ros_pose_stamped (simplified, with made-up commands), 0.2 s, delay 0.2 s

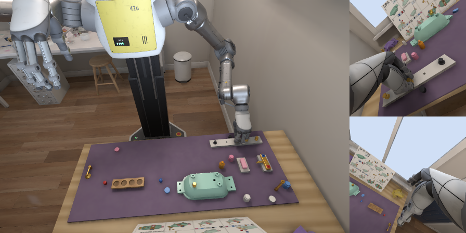R 555 -89 568, 0 0 -100, 100 0 0, 104, tips 9 -10 133, 25 112 135, 7 113 135, -11 113 131. L 422 469 40, 8 0 -100, -100 0 -8, 9, tips 16 -34 134, 26 -57 136, 7 -60 135, -11 -44 71. Base. Camera 947 163 780, -69 1 -72, 6 100 -5
right_pose: {position: {x: 0.5552, y: -0.0895, z: 0.5683}, orientation: {x: 0.707, y: 0.707, z: -0.001, w: 0.000}}
right_gripper: {position: 0.1037}
right_thumb: {thumb_x: 0.0088, thumb_y: -0.0099, thumb_z: 0.1331}
right_index: {index_x: 0.0249, index_y: 0.1123, index_z: 0.1349}
right_middle: {middle_x: 0.0065, middle_y: 0.1127, middle_z: 0.1353}
right_ring: {ring_x: -0.0114, ring_y: 0.1131, ring_z: 0.1313}
left_pose: {position: {x: 0.4219, y: 0.4689, z: 0.0402}, orientation: {x: -0.705, y: 0.708, z: -0.029, w: 0.026}}
left_gripper: {position: 0.0085}
left_thumb: {thumb_x: 0.0159, thumb_y: -0.0341, thumb_z: 0.1341}
left_index: {index_x: 0.0259, index_y: -0.0572, index_z: 0.1357}
left_middle: {middle_x: 0.0071, middle_y: -0.0605, middle_z: 0.1351}
left_ring: {ring_x: -0.0107, ring_y: -0.0436, ring_z: 0.0713}
base: {forward: 0.0000, left: 0.0000, turn_left: 0.000}

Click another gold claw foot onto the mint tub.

right_pose: {position: {x: 0.5553, y: -0.0893, z: 0.5684}, orientation: {x: 0.707, y: 0.707, z: -0.002, w: 0.000}}
left_pose: {position: {x: 0.4218, y: 0.4689, z: 0.0401}, orientation: {x: -0.706, y: 0.708, z: -0.029, w: 0.026}}
left_gripper: {position: 0.0000}
left_thumb: {thumb_x: 0.0162, thumb_y: -0.0429, thumb_z: 0.1319}
left_index: {index_x: 0.0248, index_y: -0.0565, index_z: 0.1346}
left_middle: {middle_x: 0.0069, middle_y: -0.0550, middle_z: 0.1340}
left_ring: {ring_x: -0.0107, ring_y: -0.0436, ring_z: 0.0683}
base: {forward: 0.0001, left: -0.0001, turn_left: 0.000}
